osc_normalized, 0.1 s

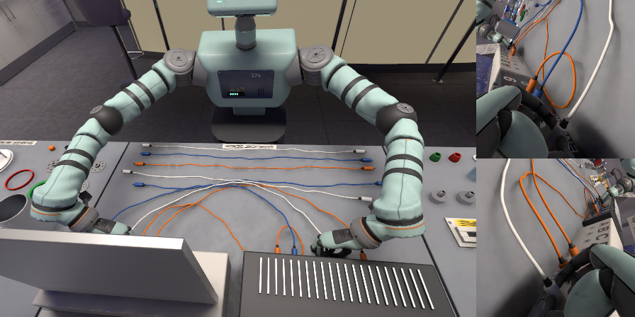R 663 -289 36, 28 1 -96, -5 100 0, 3, tips 13 27 90, 15 49 92, 5 37 53. L 656 222 36, 28 -2 -96, 6 100 0, 4, tips 15 -27 91, 15 -48 92, 5 -37 53. Base. Camera 857 60 634, -65 -10 -75, -8 99 -6

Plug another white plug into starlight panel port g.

[0.000, 0.000, 0.000, 0.000, 0.000, 0.000, 0.89, 0.000, 0.000, 0.000, -0.001, 0.006, -0.001, 0.000, 0.000, 0.000, 0.000, 0.000, 0.000, 0.000, 0.000, 0.000, 0.89, -0.001, 0.007, -0.002, -0.003, -0.006, -0.001, 0.000, 0.000, 0.000, 0.000, 0.000, 0.000]
